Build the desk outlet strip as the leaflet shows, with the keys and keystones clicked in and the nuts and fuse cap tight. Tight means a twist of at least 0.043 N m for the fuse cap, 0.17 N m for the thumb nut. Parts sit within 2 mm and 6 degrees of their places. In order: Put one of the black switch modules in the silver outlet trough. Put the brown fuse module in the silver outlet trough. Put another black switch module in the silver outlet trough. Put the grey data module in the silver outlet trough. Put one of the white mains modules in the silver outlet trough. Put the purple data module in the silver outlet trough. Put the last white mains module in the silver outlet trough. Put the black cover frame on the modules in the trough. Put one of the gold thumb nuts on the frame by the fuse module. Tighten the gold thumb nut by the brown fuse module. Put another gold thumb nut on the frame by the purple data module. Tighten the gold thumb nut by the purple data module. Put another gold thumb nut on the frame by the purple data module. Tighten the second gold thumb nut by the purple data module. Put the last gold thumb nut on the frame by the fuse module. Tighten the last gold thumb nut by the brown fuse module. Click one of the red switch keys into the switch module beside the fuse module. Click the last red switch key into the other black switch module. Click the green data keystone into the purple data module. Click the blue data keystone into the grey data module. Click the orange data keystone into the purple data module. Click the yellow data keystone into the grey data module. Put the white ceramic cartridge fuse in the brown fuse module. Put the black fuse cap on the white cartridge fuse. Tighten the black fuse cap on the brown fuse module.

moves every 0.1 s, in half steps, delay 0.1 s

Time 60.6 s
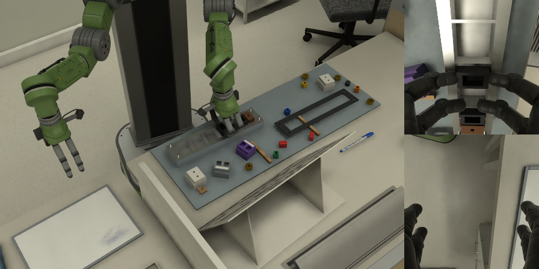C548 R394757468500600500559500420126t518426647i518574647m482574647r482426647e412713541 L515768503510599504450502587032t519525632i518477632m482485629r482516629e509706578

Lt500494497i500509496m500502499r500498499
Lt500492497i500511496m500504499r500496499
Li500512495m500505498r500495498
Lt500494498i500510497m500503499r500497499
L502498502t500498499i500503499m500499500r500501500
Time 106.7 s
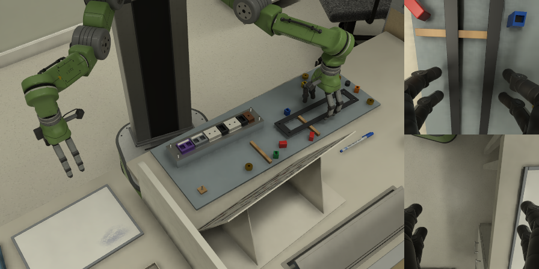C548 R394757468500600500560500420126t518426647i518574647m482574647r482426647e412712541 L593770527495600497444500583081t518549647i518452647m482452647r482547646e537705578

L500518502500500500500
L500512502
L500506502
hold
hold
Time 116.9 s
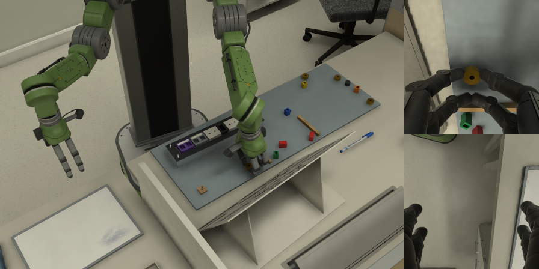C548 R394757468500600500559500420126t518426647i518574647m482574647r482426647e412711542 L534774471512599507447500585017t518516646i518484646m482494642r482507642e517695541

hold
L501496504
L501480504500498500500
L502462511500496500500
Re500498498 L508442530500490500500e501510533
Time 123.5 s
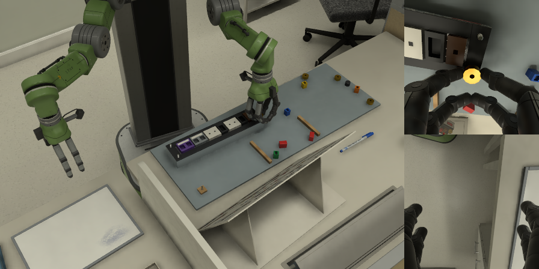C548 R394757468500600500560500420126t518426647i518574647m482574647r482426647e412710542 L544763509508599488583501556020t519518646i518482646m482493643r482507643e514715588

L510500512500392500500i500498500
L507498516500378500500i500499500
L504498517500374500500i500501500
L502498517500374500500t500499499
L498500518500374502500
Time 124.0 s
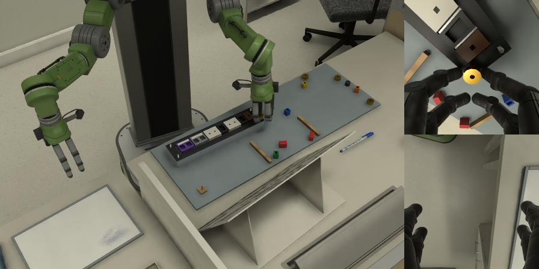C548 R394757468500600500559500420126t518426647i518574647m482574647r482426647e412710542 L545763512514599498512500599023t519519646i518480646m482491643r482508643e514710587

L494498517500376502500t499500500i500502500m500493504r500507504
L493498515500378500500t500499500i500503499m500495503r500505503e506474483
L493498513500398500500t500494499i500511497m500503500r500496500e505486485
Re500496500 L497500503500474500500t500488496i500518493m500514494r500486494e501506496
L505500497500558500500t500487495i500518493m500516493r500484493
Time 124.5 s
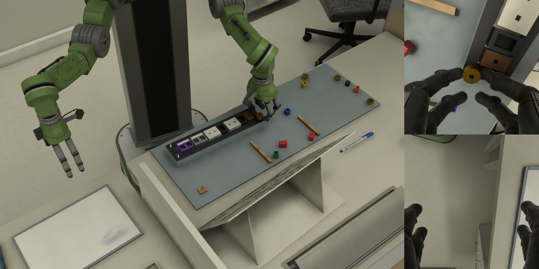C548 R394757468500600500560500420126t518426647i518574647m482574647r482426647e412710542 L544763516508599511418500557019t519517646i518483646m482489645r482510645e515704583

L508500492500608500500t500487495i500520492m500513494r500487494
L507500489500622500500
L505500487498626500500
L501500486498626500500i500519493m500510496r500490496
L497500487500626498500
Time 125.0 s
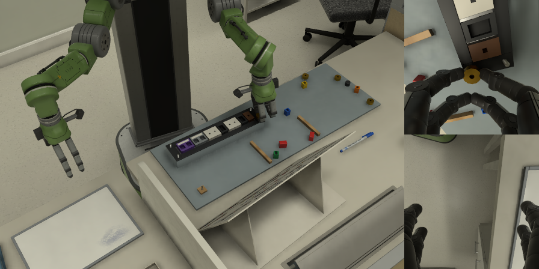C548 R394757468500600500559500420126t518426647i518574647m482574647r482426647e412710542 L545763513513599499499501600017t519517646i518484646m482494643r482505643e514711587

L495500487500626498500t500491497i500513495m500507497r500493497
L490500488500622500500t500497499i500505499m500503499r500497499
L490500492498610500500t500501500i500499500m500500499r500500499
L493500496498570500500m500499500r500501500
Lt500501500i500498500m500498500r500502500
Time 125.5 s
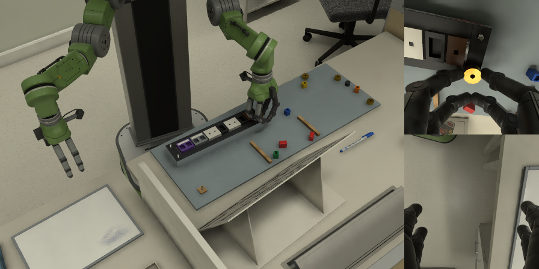C548 R394757468500600500560500420126t518426647i518574647m482574647r482426647e412710542 L543763509507599487585501552020t519519646i518483646m482493643r482506643e514715589

Li500498500
L500500502
L502500502500494500500t500500499i500498500
Re500498500 L505498505502468500500e501502496
L508498510502434500500i500498500
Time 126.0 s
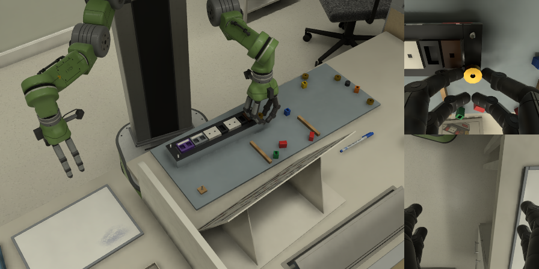C548 R394757468500600500559500420126t518426647i518574647m482574647r482426647e412710542 L543763509506599487587501549022t519520646i518482646m482491643r482508644e514715588

L510498512502402498500m500498500r500502500
L509498514502384498500t500499500i500501500m500493501r500508501
L505498515500376500500t500499501m500493502r500508502
L502498517500374500500
L500498518500374500500
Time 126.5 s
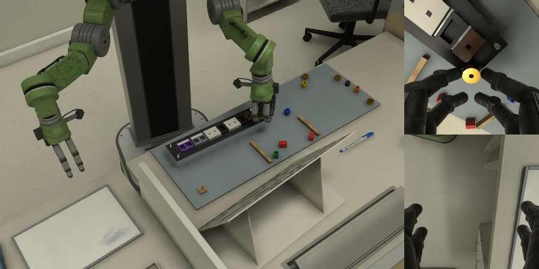C548 R394757468500600500559500420126t518426647i518574647m482574647r482426647e412709542 L545763512513599498522499598022t519519646i518481646m482487644r482513644e514712586

L498498518500378498500t500499501i500499501m500499502r500500502
L495500515500390500500t500498499i500503499m500501500r500499500e505480487
L493500511500418500500t500493497i500511496m500509497r500491497
L500498502500496500500t500487495i500520493m500518493r500482493
L505498495500574500500t500486495i500520493m500518493r500482493
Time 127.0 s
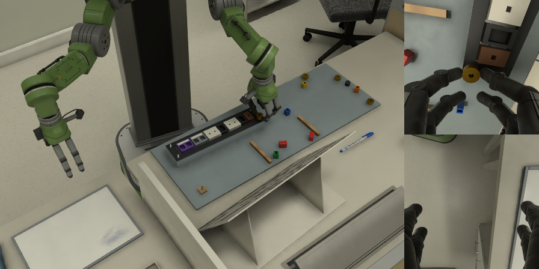C548 R394757468500600500559500420126t518426647i518574647m482574647r482426647e412709542 L544763516509599510431499573020t519517646i518481646m482486645r482514646e515705583

L507498489498616500500i500519493m500512495r500488495
L505498487498626500500i500520492
L499498485500626500500t499489496i500518493m500507497r500493497
L497498485500628500500t500492497i500513496m500505498r500495498
L493500486500628502500t500497499i500504499m500502499r500498499
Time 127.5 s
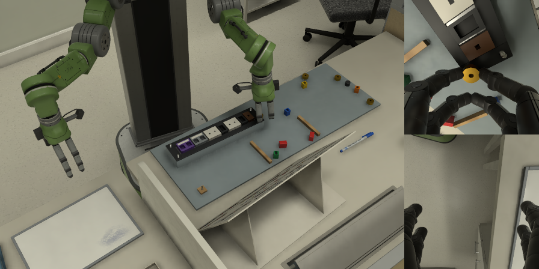C548 R394757468500600500559500420126t518426647i518574647m482574647r482426647e412709542 L545763512514599497524499597017t519516646i518483646m482494643r482506643e514712587

L492498490500610502500t501500500i500499500m500499500r500501500
L496498499500526500500t500501500i500499500m500499500r500501500
L504500509500436500500t500502500i500498500m500498500r500502500e499496496
L507500516500386500500e500488490
Re499514496 L506498518500374498500
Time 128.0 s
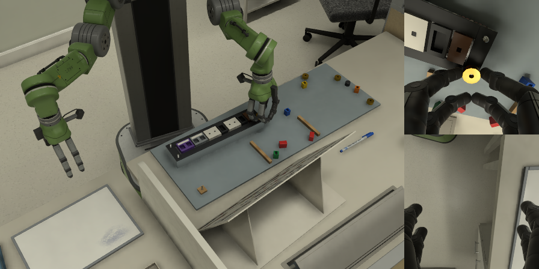C548 R394757468500600500559500420126t518426647i518574647m482574647r482426647e412709542 L545763511512599494546500589022t519518647i518480647m482492643r482508643e514713587

L502498517500374498500
L498500518500374500500t499498500i500503500m500493503r500507503
L494498517500374500500t499499500m500495503r500504503
L493500515500390500500t500494498i500509497m500502500r500497500
L499500506500472500500t500490496i500516494m500513495r500487495
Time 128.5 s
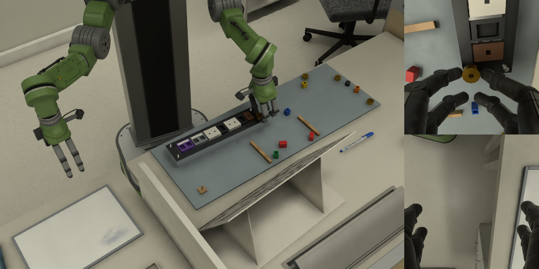C548 R394757468500600500560500420126t518426647i518574647m482574647r482426647e412711541 L545763515512599507450499587022t518518647i518480647m482487645r482513645e515707584

L505498495500564500500t500487495i500520492m500517492r500483492
L507498489500616500500m500513494
L505498487500626500500r500490496
L501498486498626502500t500489496i500517494m500509497r500491497
L497498485498628502500t500492498i500512496m500506498r500494498
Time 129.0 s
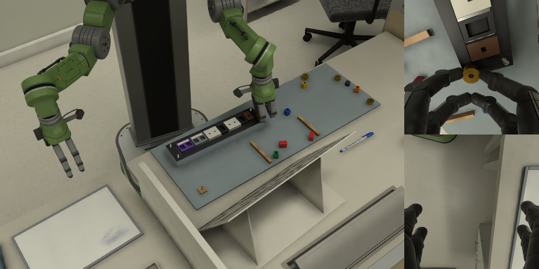C548 R394757468500600500559500420126t518426647i518574647m482574647r482426647e412711541 L546763513514599501501499600017t518516646i518483646m482494643r482506643e514711586

L492498488500628500500t500497499i500504499m500502499r500498499
L492498490500610500500t500500499i500499500m500500499r500500499
L498500500500526500500t500501499m500499499r500501499
L504498509500436500500t500502499i500498499m500498499r500502499e501494494
L505498515500386500500t500502500m500498500e500488490
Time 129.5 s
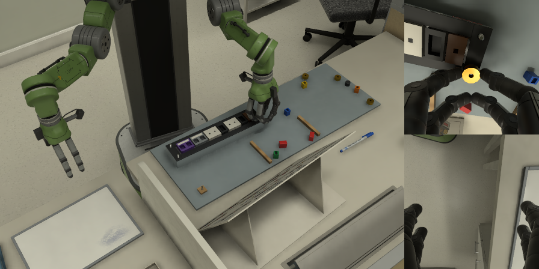C548 R394757468500600500559500420126t518426647i518574647m482574647r482426647e412711541 L545763510510599492563500577021t518517646i518481647m482493643r482507643e514714587

L505498515500374500500
L502500517500374500500
L500500518500374498500t500499501i500501501m500493504r500507504
L494498517500374498500t500497501i500503501
L493498515500390500500
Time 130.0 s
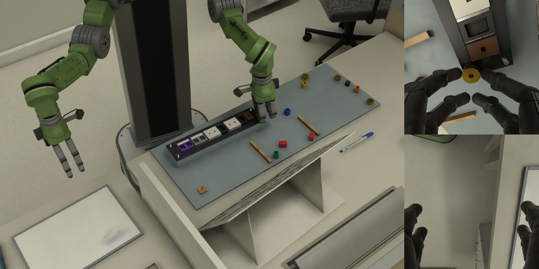C548 R394757468500600500560500420126t518426647i518574647m482574647r482426647e412711541 L545763514513599505470500595023t518519646i518479646m482490644r482509644e514709585

L499498506500474500500t500499500i500501500m500499501r500501501
L505500495500564500500t500496498i500508497m500508497r500493497
L507500489500614500500t500491496i500514494m500515494r500486494
L505500487500626502500t500490496i500516494m500515494r500486494
L501500486500628502500t500490496m500510495r500490495
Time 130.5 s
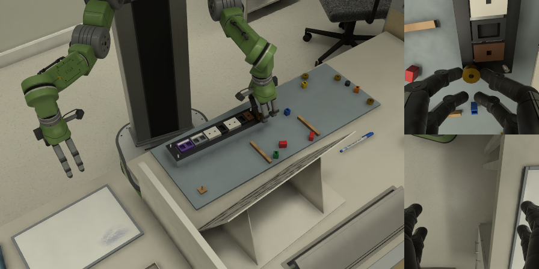C548 R394757468500600500559500420126t518426647i518574647m482574647r482426647e412711542 L545763514513599504479499598019t519516646i518482646m482494644r482507643e514709585

L499498485498626500500t500493497i500511496m500506497r500494497
L495498487498626500500t500497499i500503499m500502499r500498499
L492498490500618500500t500501500i500499500m500499500r500501500
L493498494500578500500t500501500i500498500m500498500r500502500
Re500498500 Lt500502500i500497500m500498500r500502500e500516498
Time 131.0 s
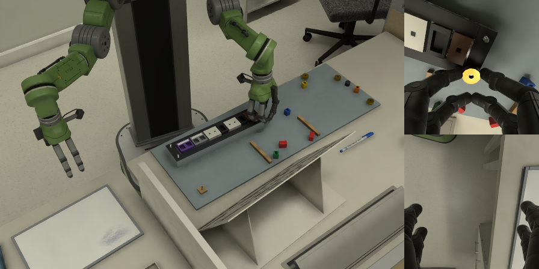C548 R394757468500600500560500420126t518426647i518574647m482574647r482426647e412711542 L544763510510599491570500571020t519517646i518482646m482493643r482507643e514714588

L500500500m500498500r500502500
L500500502500500500500i500499500
L500498502i500501500m500494501r500506501
L500498502500496500500i500502500m500492502r500508502
L503498505498474500500m500491502r500508502
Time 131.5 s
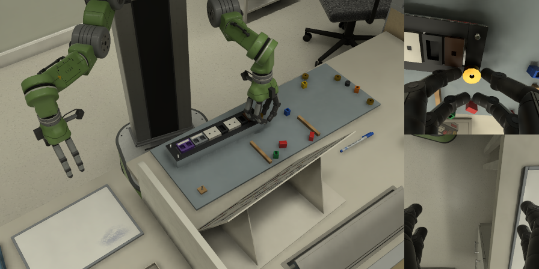C548 R394757468500600500560500420126t518426647i518574647m482574647r482426647e412710542 L544763509508599490579500561024t519519646i518480646m482489644r482511644e514716588

L506498508498446500500m500494502r500506502
L508498512500414500500m500496501
L507498514500390502500m500498501r500502501
L504498517500378500500
L502500519500374500500
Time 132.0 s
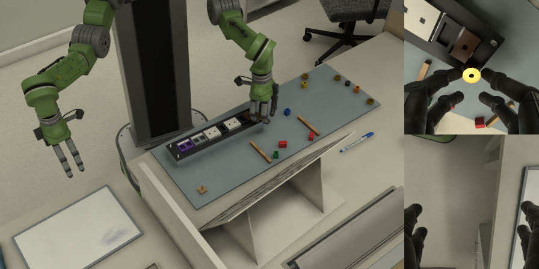C548 R394757468500600500559500420126t518426647i518574647m482574647r482426647e412710542 L545763512513599496525500597023t519519646i518480646m482481646r482519646e514711586

L498500518500374500500
L496498518500378500500t500498500i500499500m500502500r500498500
L495498515500398500500t500499500i500502500m500503500
Re500498500 L496498509500432500500t500494498i500509497m500509497r500491497e504488491
L500500502500506500500t500490496i500517494m500516494r500484494
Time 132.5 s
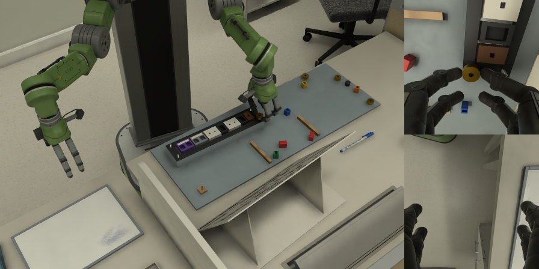C548 R394757468500600500560500420126t518426647i518574647m482574647r482426647e412710542 L544763516510599509432500573022t519518646i518480646m482483646r482517646e515705583

L506500493500578500500t500487495i500520492m500518492r500482492
L507500489500618500500r500487495
L503498486500626500500t500488496i500520493m500509497
L499498485500628500500m500508497
L497498487500628502500t500491497i500515495m500506498r500494498
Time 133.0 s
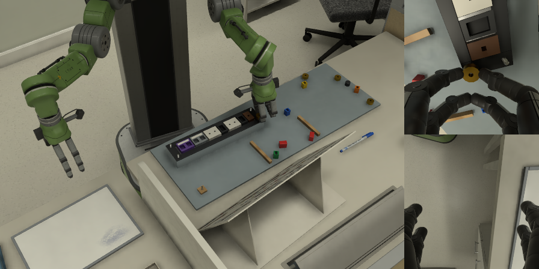C548 R394757468500600500560500420126t518426647i518574647m482574647r482426647e412710542 L546763513514599500500500600017t519515646i518483646m482494642r482506642e514711586

L492500488498626502500t500497499i500505498m500502499r500498499
L490500492498610500500t500500499i500500499m500499499r500500499
L496500501500528500500t500501499i500499499m500499499r500501499
Re500498498 L504500509500436500500t500501499i500499499m500499499e502496492
Re500506498 L507498514500386500500r500501500e501486488
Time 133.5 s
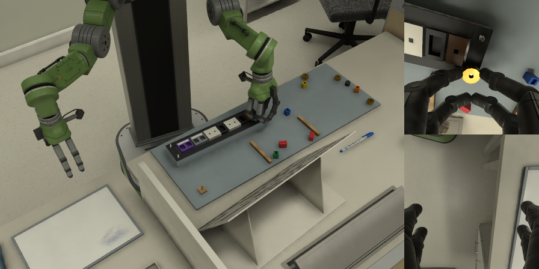C548 R394757468500600500559500420126t518426647i518574647m482574647r482426647e412710542 L545763511510599491563500578021t519517645i518480646m482493642r482507642e514714588

L505498515500374500500e504480484
L502500517500372500500
L498500518500374500500t499501502i500498501m500492505r500508505
L494498517500374500500t499499501
L493498515500390500500t500501501i500501500m500495503r500504503
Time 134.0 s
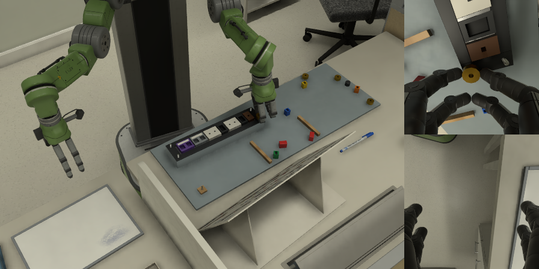C548 R394758468500600500560500420126t518426647i518574647m482574647r482426647e412711542 L545763514513599504469500595022t519518645i518480646m482491643r482509643e514709585

L499498506500472500500t500494498i500512497m500508497r500492497
L505500495500564500500t500489496i500519494m500517493r500483493
L507500489500614500500t500487495i500520493m500518492r500482492
L503498486500626500500t500488495r500487494
L499498485500628500500m500511495
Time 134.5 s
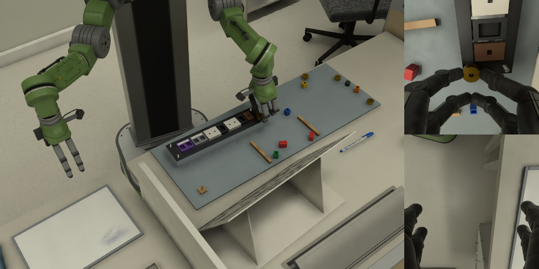C548 R394757468500600500560500420126t518426647i518574647m482574647r482426647e412711542 L545763514513599505467500594018t518516646i518482646m482494643r482506643e514708585

L497500487498626500500t500492497i500514495m500508497r500492497
L492500488498626502500t500497499i500505499m500503499r500497499
Re500498498 L492498492500610500500t500501500i500499500m500499500r500501500e501528506
L496500499500528500500t500501500i500499500r500501500
L504500509500438500500t500502500i500498500m500498500r500502500
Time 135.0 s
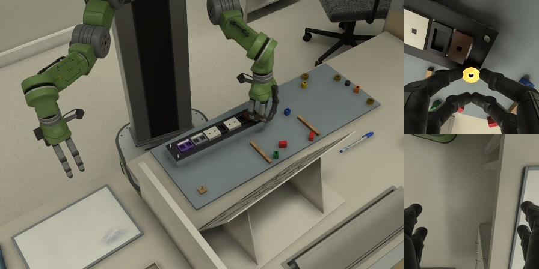C548 R394758468500600500560500420126t518426647i518574647m482574647r482426647e412710542 L544763510510599490571500570020t518517646i518480646m482493644r482507644e514715588

L507498516500386500500
L504498517500374500500
L500500516500374500500
L498500516500374500500t500498501m500493503r500507503
L496498518500374500500t500499500i500503499m500496502r500504502
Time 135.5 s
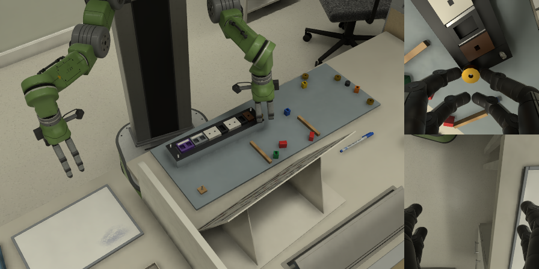C548 R394757468500600500559500420126t518426647i518574647m482574647r482426647e412710542 L545763514513599503480500598023t518519646i518479646m482491644r482508644e514708585

L493498515500390500500t500495498i500509497m500503499r500497499e505474485
L499498506500472500500t501500500i500504500m500497501r500503501
L505498495500562500500t500496499i500506499m500504499r500496499
L507500489500614502500t500491497i500512496m500509496r500491496
L505500487500626500500t500485494i500519492m500517492r500483492
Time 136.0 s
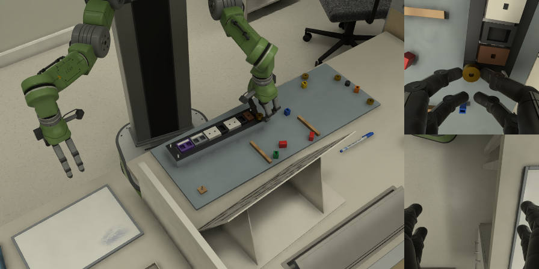C548 R394757468500600500560500420126t518426647i518574647m482574647r482426647e412710542 L545763515512599506457500590020t519517646i518481646m482489645r482511645e514708585

L501500486498628500500t500487495m500514494
L497500487498626500500t500491497i500514495m500508497r500492497
L492500488500626500500t500497499i500504499m500502499r500498499
L490498490500618500500t500501500i500499500m500499500r500501500
L493500494500578500500t500502500i500498500m500498500r500502500
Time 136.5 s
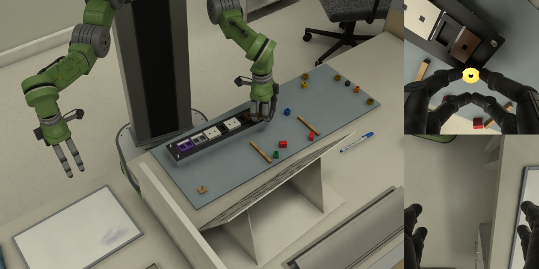C548 R394757468500600500560500420126t518426647i518574647m482574647r482426647e412710542 L545763511512599493553500585019t519516646i518481646m482494643r482506644e514713588

L496500499498532500500t500502500i500498500m500497500r500502500
L500498500i500498500r500502500
L500498500500500500500t500501500i500499500
Li500501500
Li500503500
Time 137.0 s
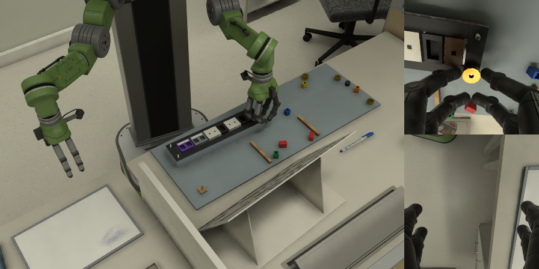C548 R394757468500600500559500420126t518426647i518574647m482574647r482426647e412710542 L544763510508599489579500562024t519519646i518479646m482491643r482509644e514714588

L502498502500496500500
L503498505500474500500
Re500498500 L506500508500446500500e501504496
L508500512500412500500t500499500
L507500516500388500500
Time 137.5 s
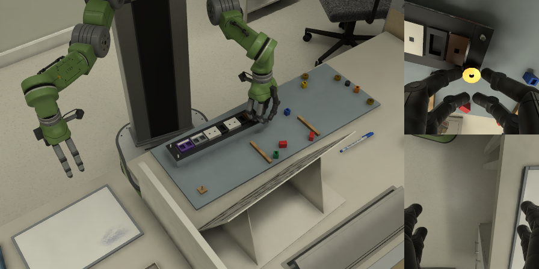C548 R394758468500600500559500420126t518426647i518574647m482574647r482426647e412710542 L545764510511599492560500580023t519519646i518480646m482490644r482509644e514714588

L504498517500378500500
L502500519500376500500
L498498518500374500500
L496498518500378500500t500498500i500501500m500494503r500506503
L493498513500396500500i500505499m500498502r500502502
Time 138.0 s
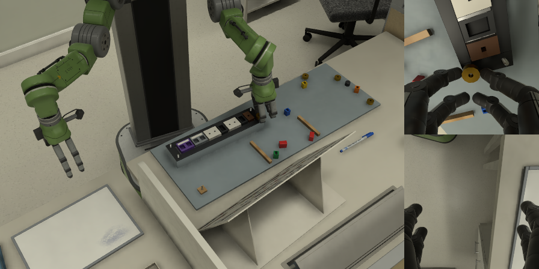C548 R394757468500600500559500420126t518426647i518574647m482574647r482426647e412710542 L545763515512599506458500591022t519518646i518480647m482490644r482509644e515707584

L494500509500430500500t500493497i500512496m500506498r500494498
L500500500500506500500t500488495i500520492m500516493r500484493
L506500493500578500500t500487495i500520492m500516493r500484493
L507498489500618500500t500487495i500520492
L505498487500626500500
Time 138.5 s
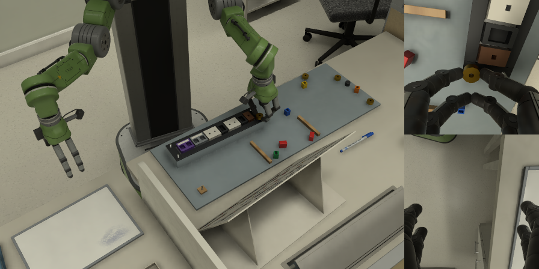C548 R394757468500600500560500420126t518426647i518574647m482574647r482426647e412710542 L545764515511599508445500584018t519516646i518483646m482494643r482506643e515706584

L501498486498626500500i500519493
L497498485498628500500t500491497i500514495m500507497r500493497
L495498487500628500500t500497499i500505499m500503499r500497499
L492498490500610500500t500501500i500499500m500499500r500501500
L498500500500528500500t500501500m500499500r500501500
